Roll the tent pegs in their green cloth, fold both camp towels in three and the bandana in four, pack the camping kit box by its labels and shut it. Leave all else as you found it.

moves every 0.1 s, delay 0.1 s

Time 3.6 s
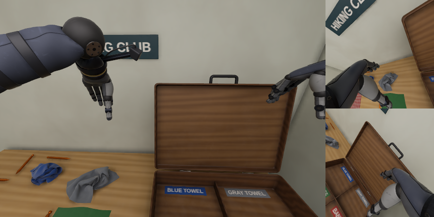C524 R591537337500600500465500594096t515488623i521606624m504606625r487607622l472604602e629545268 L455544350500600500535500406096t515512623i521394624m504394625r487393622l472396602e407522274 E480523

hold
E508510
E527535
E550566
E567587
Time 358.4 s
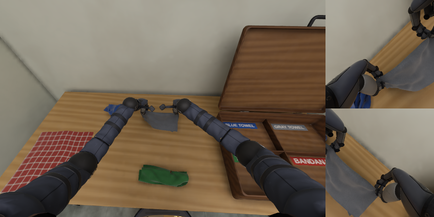C550 R518663381500600505495495600000t515542623i523555625m506554625r490543556l478541551e572610293 L469667385501600505477505403001t516462623i523446624m506447625r490457556l478458551e431617286 E500550

R502488519 L501489519
R502488519 L501489519
R502488517 L501490517
R501492510 L501494510
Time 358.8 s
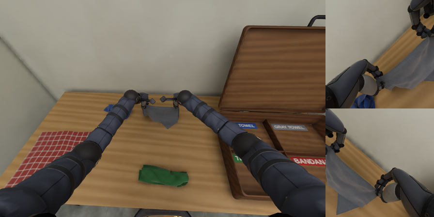C550 R519658389500600505495495600000t515542623i523555625m506554625r490543556l478541551e569605298 L470662393501600505477505403001t516462623i523446624m506447625r490457556l478458551e434611293 E500550

L501498503
hold
hold
hold
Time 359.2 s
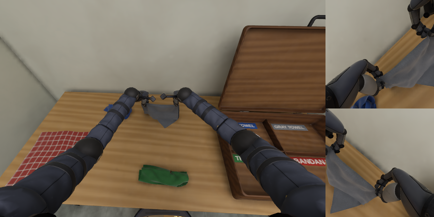C550 R519657390500600505495495600000t515542623i523555625m506554625r490543556l478541551e569605298 L470662394501600505477505403001t516462623i523446624m506447625r490457556l478458551e435611294 E500550

R501495486495500500500e509498499 L500494485495500501500
R501489472490500499500e515498498 L501489470490500502500
R501486466488500499500e514499497 L501486464488500503500e487505493
R500488464488500500500e512500496 L501487463488500503500
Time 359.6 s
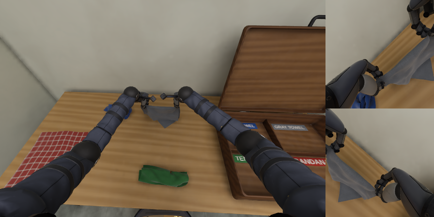C550 R519654380500600493495507600000t515541623i523554625m506554625r490543556l478541551e573604297 L470658384498600494477493403001t516462623i523446624m506447625r490457556l478458551e431613291 E500550

R500492464492500500500 L500492463492500502500
R500498463 L500498463
R500500462 L500500462
R500500462 L500500462
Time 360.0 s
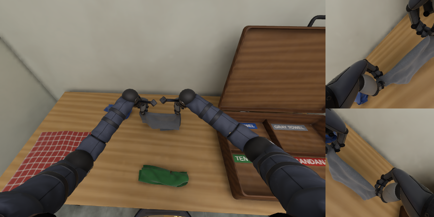C550 R519652363500599487495513599000t515541623i523554625m506554625r490543556l478541551e580608291 L470656367496599487478487403001t516462623i523447624m506447625r490457556l478458551e425618282 E500550

R500500463 L500500462
R500500463 L500500463
R500500463 L499500463
R500500466 L500500466
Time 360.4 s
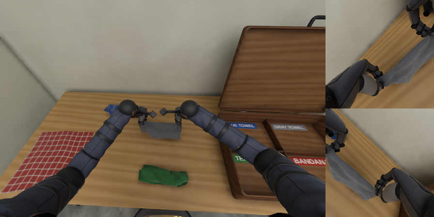C550 R519652347500599487496513599000t515541623i523554625m506554625r490543556l478541551e587612283 L470656351496599487478487403001t516462623i523447624m506447625r490457556l478458551e420624270 E500550

R500500479e507502493 L500501479
R500500493 L500500493
hold
R499501502499500500500
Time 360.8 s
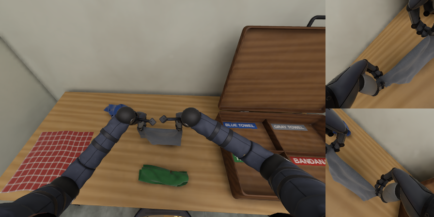C550 R519652342500599487496513599000t515541623i523554625m506554625r490543556l478541551e589613281 L470656345496599487478487403001t516462623i523447624m506447625r490457556l478458551e418625267 E500550

L500501500499500500500
R500499499 L500500499
hold
R501499499
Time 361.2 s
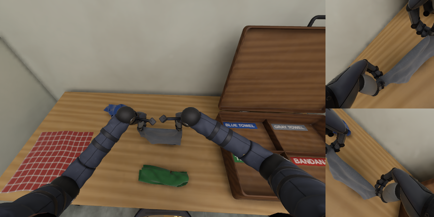C550 R519652342500599486496514599000t515541623i523554625m506554625r490543556l478541551e588613281 L470656345496599486478486404001t516462623i523447624m506447625r490457556l478458551e418625267 E500550

hold
R500500500
hold
hold
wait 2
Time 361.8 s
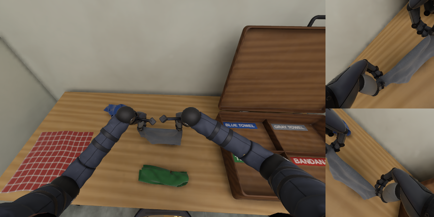C550 R519652342500599486496514599000t515541623i523554625m506554625r490543556l478541551e589613281 L470656345496599486478486404001t516462623i523447624m506447625r490457556l478458551e418625267 E500550

R500506502499500500500 L500506502
R500513503 L500513504499500500500
R500516504499500500500 L500516504498500500500
R500515504499500500500 L501515504
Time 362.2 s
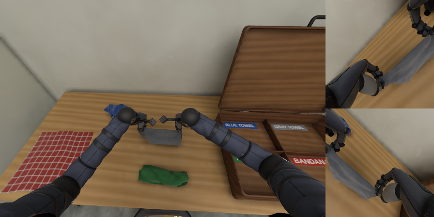C550 R519656343501599485496515599000t515541623i523554625m506554625r490543556l478541551e588614281 L470661347496599485478484404001t516462623i523447624m506447625r490457556l478458551e419625267 E500550

R500515504498500500500 L501515503499500500500
R501515504 L500514504
R501514507 L500513507499500501500
R500513509500500500500 L500512510
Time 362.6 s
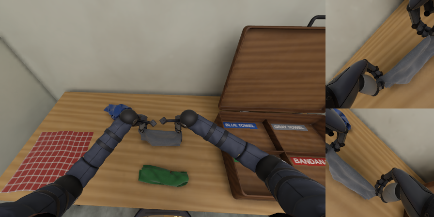C550 R520663345501599483496517598000t515541623i523554625m506554625r490543556l478541551e586615281 L470667349496598483478483404001t516462623i523447624m506447625r490457556l478458551e421625268 E500550

R500513511 L501512511500500500500
R501513512 L501512511
R501513511 L500512511
R500513511 L500512511
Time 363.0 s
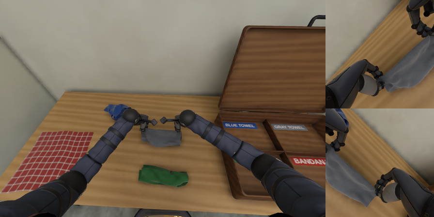C550 R520669350501598483495517598000t515541623i523554625m506554625r490543556l478541551e583615282 L471672354496598483478482404001t516462623i523447624m506447625r490457556l478458551e424625271 E500550

R500513511 L501512511
R501513511 L501512512
R501512513 L500510514
R501510516 L500508516
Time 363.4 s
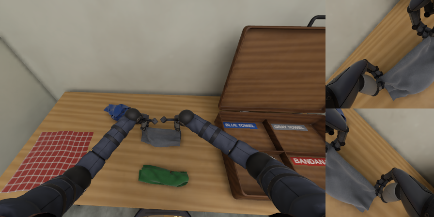C550 R520674355501598483495517598000t515541623i523554625m506554625r490543556l478541551e579615284 L471678359496598483478482404001t516462623i523447624m506447625r490457556l478458551e427623275 E500550

R501510517 L501508517
R500510517 L501508517
R501510517 L501508516
R501510517 L501508516
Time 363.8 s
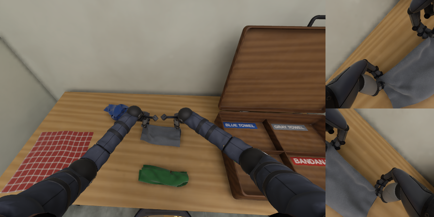C550 R520679363501598483495517598000t515541623i523554625m506554625r490543556l478541551e574614287 L471681367496598483478482404001t516462623i523447624m506447625r490457556l478458551e431621281 E500550

R501510516e489494511 L500508517
R500509515 L501507516
R501505510 L500505509
L500501503
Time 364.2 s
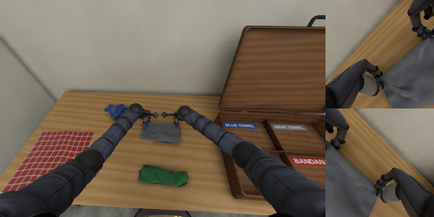C550 R520683369501598482495518598000t515541623i523554625m506554625r490543556l478541551e570612291 L471685372496598483478482404001t516462623i523447624m506447625r490457556l478458551e435617286 E500550

hold
R500500499
hold
hold
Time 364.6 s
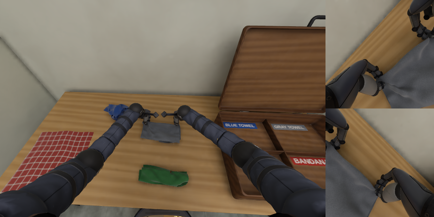C550 R520683369501599483496517598000t515541623i523554625m506554625r490543556l478541551e570612291 L471684373496598483478483404001t516462623i523447624m506447625r490457556l478458551e435617286 E500550

hold
R500500500i499494498 L500501500
R500501501
hold
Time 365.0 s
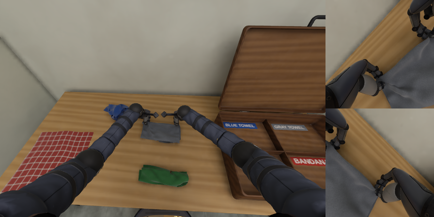C550 R520683369501599483496517598000t516541623i524554625m506554625r490543556l478541551e569612291 L471685373496598483478482404001t516462623i523447624m506447625r490457556l478458551e436617286 E500550

hold
hold
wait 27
R500502501 L500502501
R500505502 L500504502
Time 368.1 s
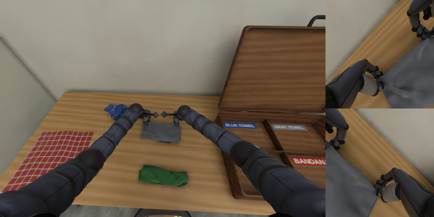C550 R520683370501599483496517598000t516541623i524554625m506553625r490543556l478541551e569612291 L471685373496598483478482404001t516462623i523447624m506447625r490457556l478458551e436617286 E500550

R500507502 L500504502
R500507502 L500504502
hold
hold
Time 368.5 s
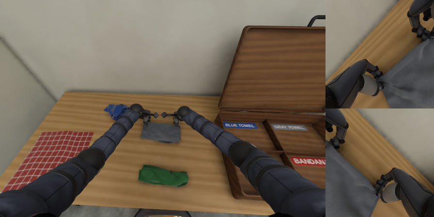C550 R520686370501598483496517598000t516541623i524554625m506553625r490543556l478541551e567612292 L471687374496598483478482404001t516462623i523447624m506447625r490457556l478458551e437617287 E500550

hold
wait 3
L500500499
hold
hold
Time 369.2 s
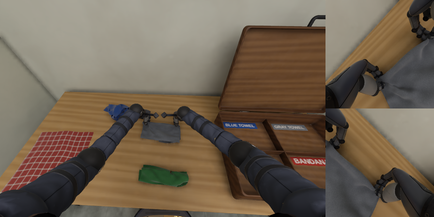C550 R520686371501599483496517598000t516541623i524554625m506553625r490543556l478541551e567612292 L471687374496598483478482404001t516462623i523447624m506447625r490457556l478458551e437617287 E500550

hold
Rt500507497i499497498m500498498r499500500 Lt500494498i500502500m500503499r500500501
Rt500494500i500507500m500508500r500499502l500499501 Lt500504500i501492501m500492500r500501502l500501501
Rt499480501i500517500m500519501r500498505l501498506 Lt499517501i500482501m500481501r500501505l500501504
Rt499475502i500521501m500521502r500498509l501498507 Lt499521502i500480501m500478501r500502505l501502505
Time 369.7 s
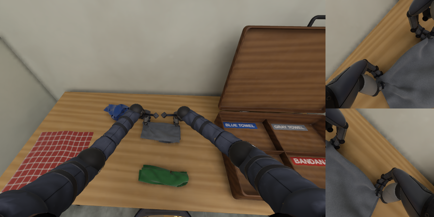C550 R520686371501599483496517598012t516535623i524561625m506562625r490541558l478540553e567612292 L471687374496598483478482404014t516467623i524438625m506438625r490458558l478459553e437617287 E500550

Rm500515501 Lt499516501i500485500l501501504
Rt500492500l500500503 Lr500500502
Rr500500502 Lr500500502l500500502
Rl500500501 Lr500500502
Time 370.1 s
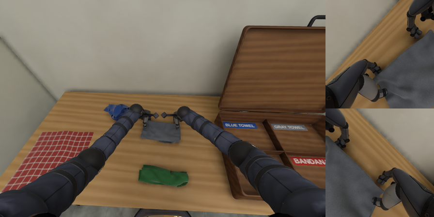C550 R520686371501599483496517598044t515517624i524576626m506577626r490540566l479539559e567612292 L471687374496598483478482404044t515483624i524424625m506423626r490459563l478460557e437617287 E500550

Lr500500502l500500502
Lr500500502
hold
Ll501500501
Lr500501501
Ll501501501
hold
R500496500 L500495500
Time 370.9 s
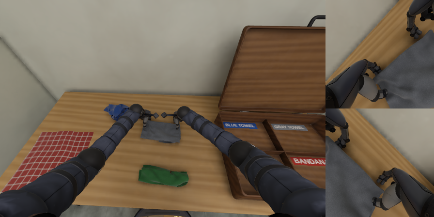C550 R520686371501599483496517598045t515517624i524576626m506577626r490540566l479539559e567612292 L471687374496598483478482404045t515484624i524423625m506423626r490460566l479461560e437617287 E500550

R500487500 L500487500
R500480500 L500481500
R500479499 L500479500
R500479499 L500479500
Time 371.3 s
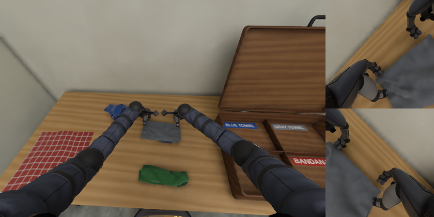C550 R520679370501599483496517598045t515517624i524576626m506577626r490540566l479539559e570611292 L471679374496598483478483404045t515484624i524423625m506423626r490460566l479461560e435617287 E500550

R500479500 L500479500
R500484494502500500500 L499483494502501499500
R502491483506499500500 L496491484506502499500
R502497473509498500500 L495497476509502498500
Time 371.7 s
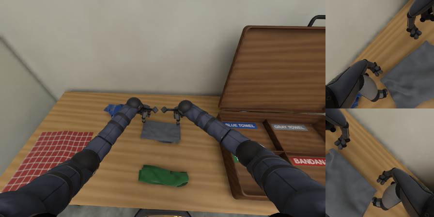C550 R521672367501599487495513599045t515517624i524576626m506577626r490540566l479539559e576612288 L471673371496599488476487404045t515483624i524423625m506423626r490460566l479461560e430619282 E500550

R502498469510497500500 L495497474509502498500e476515468
R502499470509497500500e524508476 L495497474509502498500e476512469
R502500471509498500500e521506476 L495499475509503497500
R501500478507498500500 L496500482507502498500
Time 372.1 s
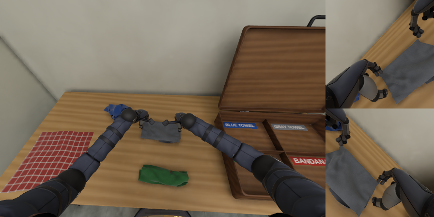C550 R522671355501600502491498600045t515517624i524576626m506577626r490540566l479539559e586616278 L469671360500600502473502404045t515483624i524423625m506423626r490460566l479461560e420625268 E500550

L498500492
R500500498 L500500498
R500500501500500500500 L500500501500500500500
hold
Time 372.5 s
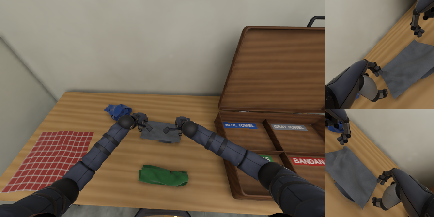C550 R522671352501600505490495599045t515517624i524576626m506577626r490540566l479539559e588617275 L468671358500600505472505404045t515483624i524423625m506423626r490460566l479461560e418626265 E500550

hold
L500500499
hold
hold
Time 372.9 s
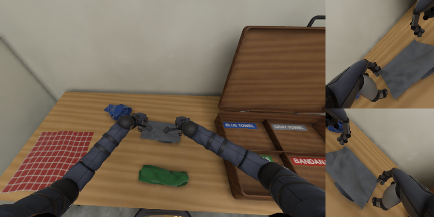C550 R522671352501600505490495599045t515517624i524576626m506577626r490540566l479539559e588617276 L468671358500600505472505404045t515483624i524423625m506423626r490460566l479461560e418626265 E500550

R500500500
hold
R500499499
hold
R500501500501500501500t500497500i500503500m500502500 L500501501501500500500t500502500i500497500m500497500
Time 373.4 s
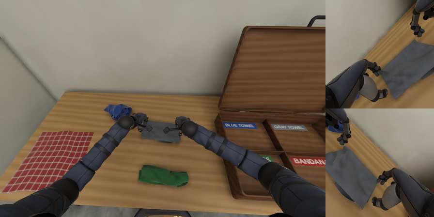C550 R522671352501600505490495599045t515517624i524576626m506577626r490540566l479539559e588617276 L468672358500600505472505404045t515483624i524423625m506423626r490460566l479461560e418626265 E500550

R498509499505498501500 L501509506505499498500
R496518496510496502500 L502517510510498496500
R495522494512496502500 L502521511512498496500
R496521495512496502500 L502520510511498497500
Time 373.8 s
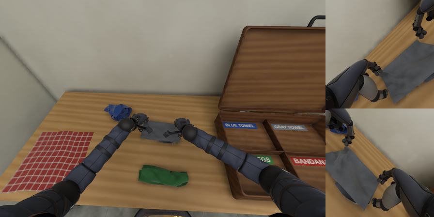C550 R521676351498599515487485598050t515514624i524579626m506579626r490540566l479539559e588620270 L469677362504599515474515405049t515485624i524421625m506420626r490460566l479461560e421628262 E500550

R497517497508497502500 L501516506507499498500
R499514499 L501511502
R500512500 L500510501
R500511499 L500510500
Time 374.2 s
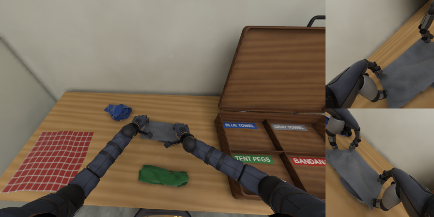C550 R519683351496597524484475596050t515514624i524579626m506579626r490540566l479539559e586623266 L470683364506597523476524406049t515485624i524421625m506420626r490460566l479461560e424629261 E500550

R500511500 L500509500
R500510500 L500508499
R500506500 L500505500
R501503499
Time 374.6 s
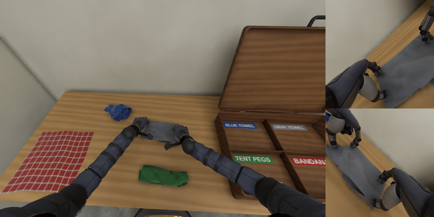C550 R519687351496597524484475596050t514515624i524579626m506579626r490540566l479539559e585624266 L470687364506597523476524406049t515485624i524421625m506420626r490460566l479461560e425629261 E500550

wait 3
Rt501498501
hold
L500500501
Rt502498500
Rt502497500
hold
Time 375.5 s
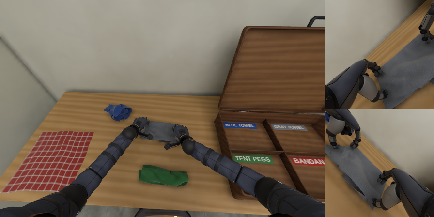C550 R519687351496597524484476596049t515515624i524579626m506579626r490540566l479539559e585624266 L470687365506597523476524406049t515485624i524421625m506420626r490460566l479461560e425629261 E500550

hold
R500503496e502500500 L500500496
R500503492 L499500491
R500503490 L499500489
R500503489t501495500 L500500489
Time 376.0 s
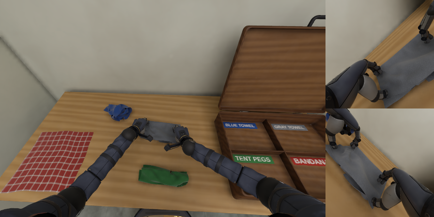C550 R519687349496597524484476596047t515517624i524579626m506579626r490540566l479539559e586623265 L469687361506597523476524406049t515485624i524421625m506420626r490460566l479461560e424630258 E500550

R500503489t501494500 L500500490
R500503490 L499500491
R501502494t500493501 L499500494
hold
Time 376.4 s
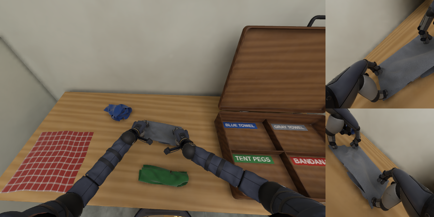C550 R519687345496597524484475596049t516515624i524579626m506579626r490540566l479539559e587624262 L469687358506597523476524406049t515485624i524421625m506420626r490460566l479461560e423631254 E500550

hold
R501503499t500494500
R501501499t499501500i500496500m500495500 L500499501t500495500i500504500m500505500
R501493499t499504500i500495500m500494500 L500491500t500494500i500505500
R501484499i500494500m500494500 L500481500i500505500m500506500
R500478500t500505500i500495500 L500477500t500499500i500502500m500501500
